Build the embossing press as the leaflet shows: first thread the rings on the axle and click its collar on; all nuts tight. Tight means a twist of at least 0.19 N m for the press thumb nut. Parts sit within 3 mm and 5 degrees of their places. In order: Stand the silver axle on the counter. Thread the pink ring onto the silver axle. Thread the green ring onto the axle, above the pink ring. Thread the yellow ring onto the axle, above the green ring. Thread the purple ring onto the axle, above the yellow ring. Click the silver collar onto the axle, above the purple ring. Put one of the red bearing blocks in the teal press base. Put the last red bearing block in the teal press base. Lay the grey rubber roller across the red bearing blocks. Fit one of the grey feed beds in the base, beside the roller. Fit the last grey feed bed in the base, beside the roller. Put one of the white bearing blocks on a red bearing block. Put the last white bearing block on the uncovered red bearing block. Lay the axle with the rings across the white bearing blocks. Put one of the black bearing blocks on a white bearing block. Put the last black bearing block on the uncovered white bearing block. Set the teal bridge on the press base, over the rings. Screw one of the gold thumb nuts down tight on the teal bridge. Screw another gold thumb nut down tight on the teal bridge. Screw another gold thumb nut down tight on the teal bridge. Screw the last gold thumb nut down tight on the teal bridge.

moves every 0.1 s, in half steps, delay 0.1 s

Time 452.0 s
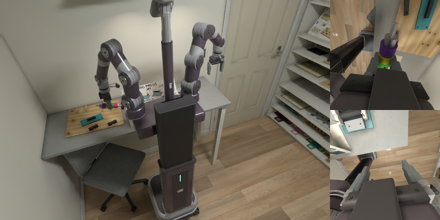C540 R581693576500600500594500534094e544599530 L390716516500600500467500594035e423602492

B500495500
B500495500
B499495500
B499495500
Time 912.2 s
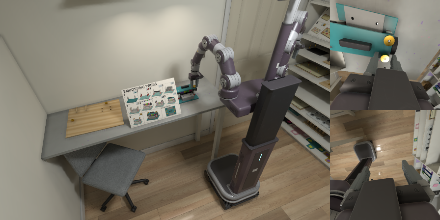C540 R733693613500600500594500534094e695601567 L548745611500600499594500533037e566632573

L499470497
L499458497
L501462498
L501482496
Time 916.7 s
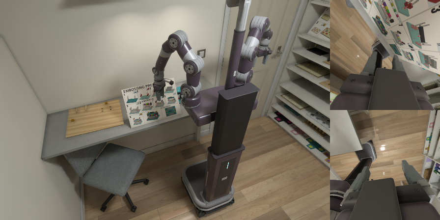C540 R661693595500600500594500534094e623601549 L470719536500600500542500591046e501604513

B507572501
B507572501
B507571500
B507570500
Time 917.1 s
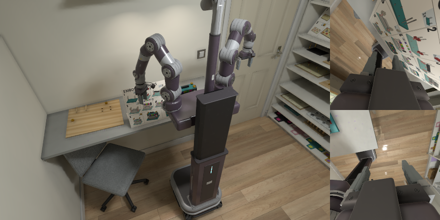C540 R630693588501600500594499534094e592601541 L439719528500600500542500591046e470604506

B506570501
B506567501
B506564500
B506562500
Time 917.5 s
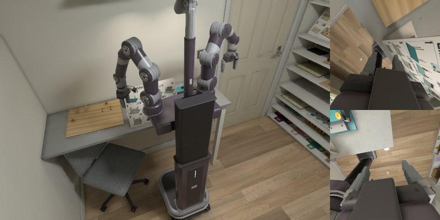C540 R600693580501600500594499534094e563601534 L410719521500600500542500591046e441604498

B506559500
B506555500
B505550501
B504545501
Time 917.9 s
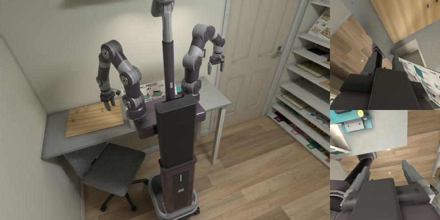C540 R576693574501600500594499534094e539601528 L385719515500600500542500591046e418604492

B504540500
B503535500
B503530500
B502524500
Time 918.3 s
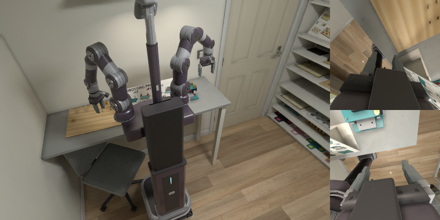C540 R561693570501600500594499534094e523601524 L370719510500600500542499591046e402604488

B502517500
B501511500
hold
hold
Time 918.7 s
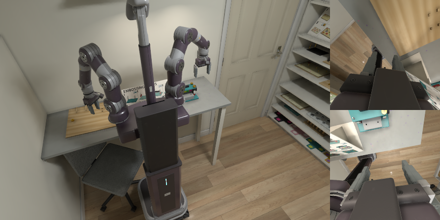C540 R555693569501600500594499534094e518601523 L365719509500600500542500591046e397604486

hold
hold
hold
hold
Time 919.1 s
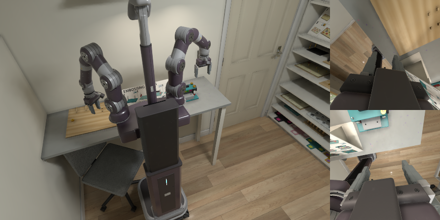C540 R556693569500600500594500534094e518601523 L366719509500600500542500591046e397604486

Re497510497 L481508506e492514504
L466518514
L450524523
L437528530
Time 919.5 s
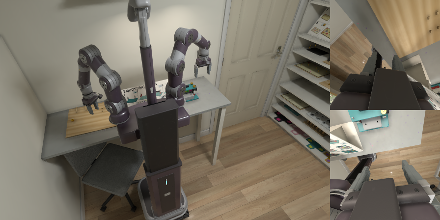C540 R556693569500600500594499534094e518602522 L359722512500600500542500591046e391608490

L431534530
L431534530
L433532530
L434532528
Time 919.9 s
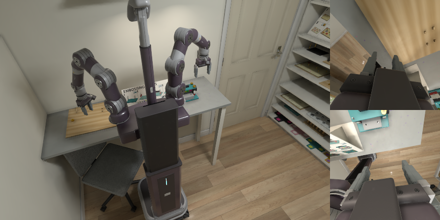C540 R556693569500600500594500534094e518602522 L344730519501600500542500591046e378616497

L436532527
L436532527
L433534530501502503500
L433534530
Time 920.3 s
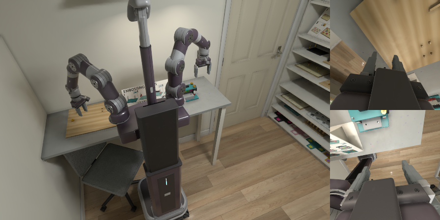C540 R556693569500600500594500534094e518602522 L330737526501600500542500591046e367627503

L431532530
L431532530
L434536528
L438538528
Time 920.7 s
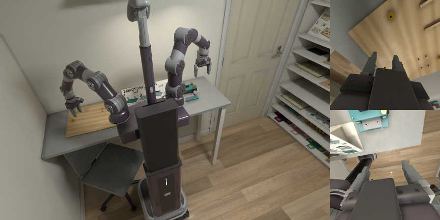C540 R556693569500600500594500534094e518602522 L314745532501600500543500590046e357640507

L440542528
L442548529
L442552527
L446550524
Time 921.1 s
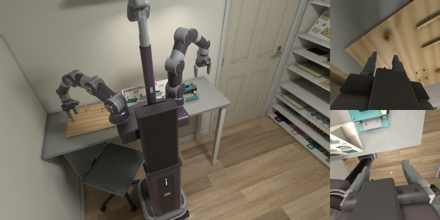C540 R556693569500600500594500534094e518602522 L301756539501600500543500590046e350658511

L460536518
L477522511
L490508505
hold
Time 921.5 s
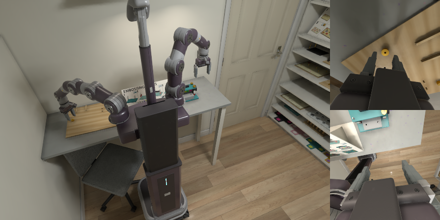C540 R556693569501600500594499534094e518602522 L295762542501600500543500590046e347670512

hold
hold
hold
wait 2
L503498499
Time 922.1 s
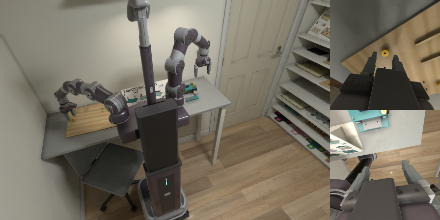C540 R556693569501600500594499534094e518602522 L295762542500600500543500590046e347670512

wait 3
L502500501
L500504500
L500508500
L501510498
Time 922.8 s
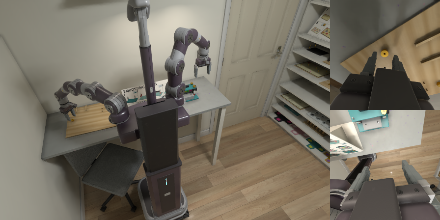C540 R556693569501600500594499534094e518602522 L295763542500600500543500590046e347671512

L500510500
L500508500
L501508498
L501508498
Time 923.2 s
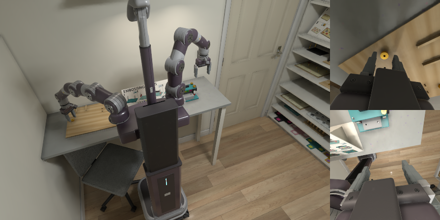C540 R556693569501600500594499534094e518602522 L295765542500600500543500590046e347674512

L501510498
L501510498
L501510498498502499500
L500508500
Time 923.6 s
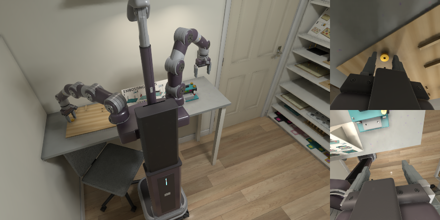C540 R556693569501600500594499534094e518602522 L295768542501600500543500590046e347677512

L500506500
hold
hold
hold
L503498499502500501460
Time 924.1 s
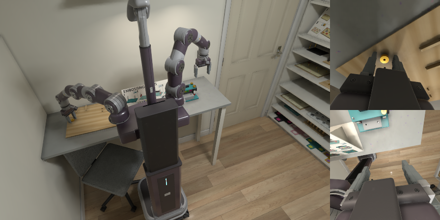C540 R556693569501600500594499534094e518602522 L294769542501600499543500590046e347679513

L503498499502500501460
L501498498500500500472
hold
hold
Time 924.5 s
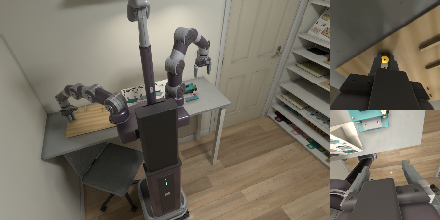C540 R556693569501600500594499534094e518602522 L294769542500600500544500590022e347678512

hold
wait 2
L503492499
L503484499
L503476499
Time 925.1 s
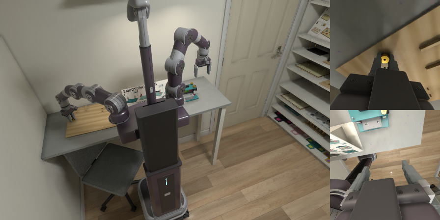C540 R556693569501600500594499534094e518602522 L294768542500600500544500590022e347677512

L501470498
L503464499
Re500502500 L503460497500498500500e499458502
L514462490500494500500
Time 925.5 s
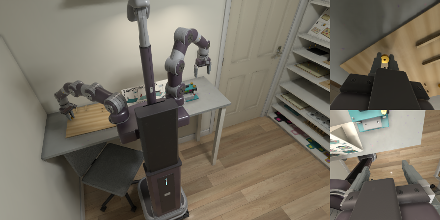C540 R556693569501600500594499534094e518602522 L294762542500600500543500590022e347669512

L529466482500490500500
L544458475500486500500
L557448468498484499500
L562446466499480497500
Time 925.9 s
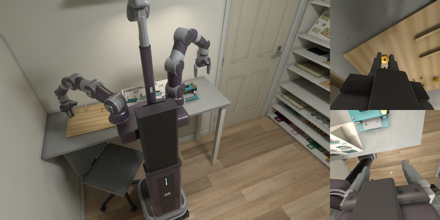C540 R556693569501600500594499534094e518602522 L301754538499600500535500594022e351651510

L564450467499478497500
L566456467501474498500
L567460470501470498500
L567462470499466497500
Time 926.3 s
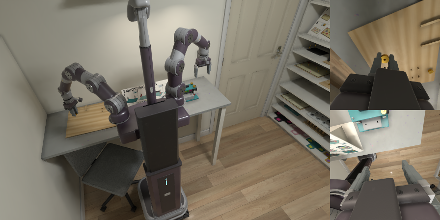C540 R556693569501600500594499534094e518602522 L315744531499600501518499598022e359635506

L567464470499466497500
L566464472499466497500
L567464470499466497500
L569466470499466497500
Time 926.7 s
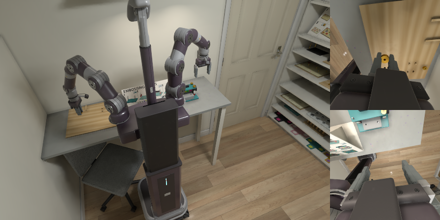C540 R556693569501600500594499534094e518602522 L330736525500600500492500600022e368623502

L569466470500466500500
L569466470500466500500
L567464470499466497500
L567466470499466497500
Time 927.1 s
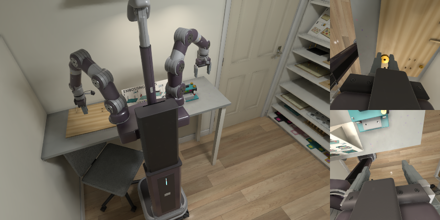C540 R556693569501600500594499534094e518602522 L345728519499600500467499594022e380613496

L567466470501468498500
L567466470501468498500
L565468469499468497500
L550474477499474497500
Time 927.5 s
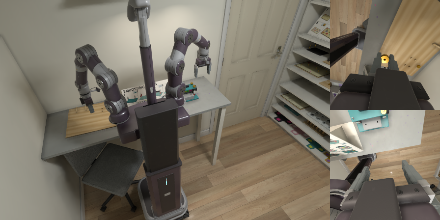C540 R556693569501600500594499534094e518602522 L359721513499600500444499583022e393605489

L530484487499484497500
L513492494
L503498499500498500500
hold
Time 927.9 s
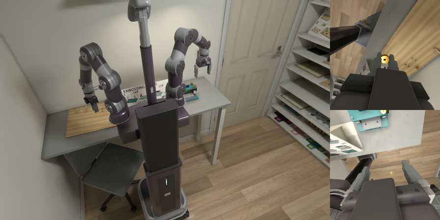C540 R556693569500600500594500534094e518602522 L365718510500600500436500577022e397604487

hold
hold
hold
B500499500
B499495500
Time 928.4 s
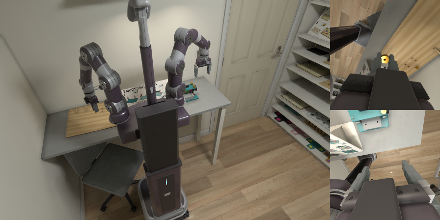C540 R556693569501600500594499534094e518602522 L365718510500600500436500577022e397604487

B499488500
B498482500
B498476500
B497470500
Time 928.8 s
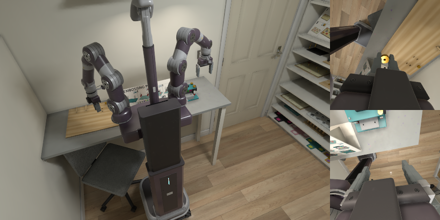C540 R563693571501600500594499534094e525602524 L372719512500600500436500577022e404604489

B497465500
B496460500
B495455499
B495451499
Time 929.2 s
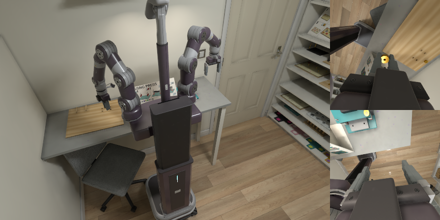C540 R580693575501600500594499534094e542602528 L389719516500600500436500577022e421604493

B495446500
B495442500
B494439500
B494436500
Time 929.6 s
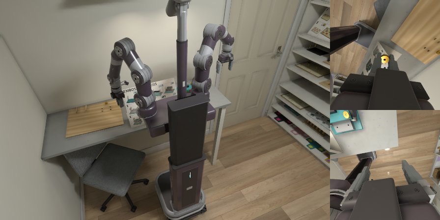C540 R605693581501600500594499534094e567602534 L414718523500600500436500577022e446604500

B493433500
B493432499
L501498498 B493430499
B493429500
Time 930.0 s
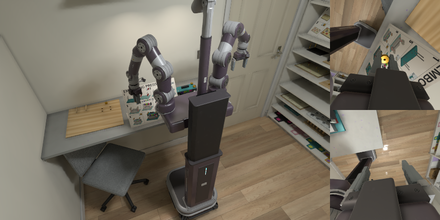C540 R634693589501600500594499534094e596602542 L444718530500600500436500577022e475604507

B493429500
B493430500
B494431500
B494431499
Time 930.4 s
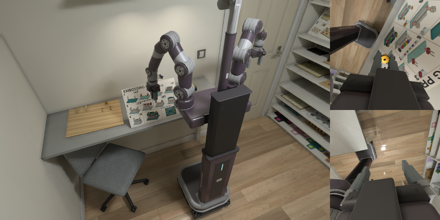C540 R665693596500600500594500534094e626602549 L474718538500600500436500577022e506604515

B493433499
B493436500
B494439500
B495442500
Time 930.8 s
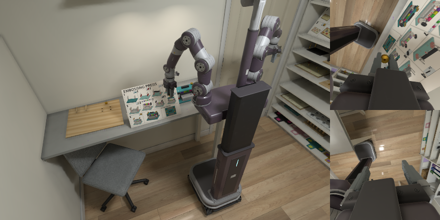C540 R693693603500600500594500534094e654602556 L502718545500600500436500577022e533604522

B495445500
B495450500
B495454499
B496460499
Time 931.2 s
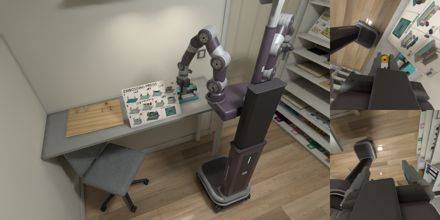C540 R715693609500600500594500534094e676602562 L524718551500600500436500577022e555604527

B497465500
B497470500
B498476500
B498482500
